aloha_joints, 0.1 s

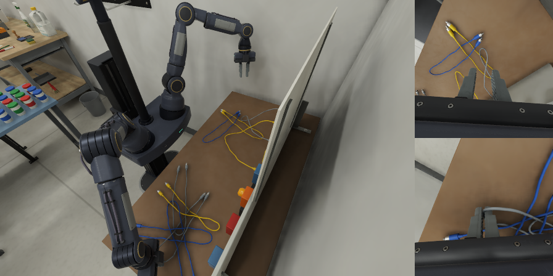R joints 20 47 -28 71 17 51 -85, 508 -502 836, 12 9 -99, -60 80 0, 3. L joints 59 9 24 87 -3 73 -93, 379 463 1057, 16 -24 -96, 83 56 0, 25. Torso joints 512. Base. Camera 753 -469 1652, -39 53 -76, 85 53 -6
[1.034, 0.155, 0.414, 1.526, -0.049, 1.278, -1.627, 0.22, 0.353, 0.827, -0.494, 1.248, 0.298, 0.887, -1.485, 0.03, 0.512, 0.000, 0.000, 0.000]

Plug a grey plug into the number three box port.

[1.035, 0.155, 0.414, 1.526, -0.049, 1.278, -1.627, 0.22, 0.288, 0.710, -0.502, 1.349, 0.276, 0.895, -1.458, 0.00, 0.512, 0.000, 0.000, 0.000]
